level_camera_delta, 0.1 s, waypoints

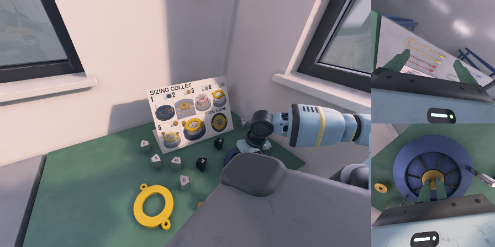R 253 504 379, 0 100 0, -98 0 -21, 15. L -629 231 -278, 0 100 0, -71 0 -71, 110. Base. Head -45 38. Camera 538, 0 62 79, 100 0 0

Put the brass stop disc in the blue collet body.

R500501502500500500485 L500500500 B500500500
